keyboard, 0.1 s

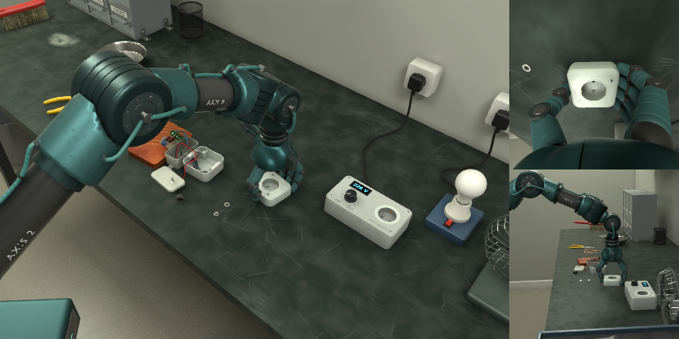R 51 820 785, 0 100 0, 76 0 65, 69, tips 0 -45 144, 35 40 147, 12 42 147, -12 42 147, -35 38 146. Camera 840, 1 70 71, 100 -2 0

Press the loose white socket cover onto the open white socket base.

> r4 x15 middle 0 1 0 little 0 1 1
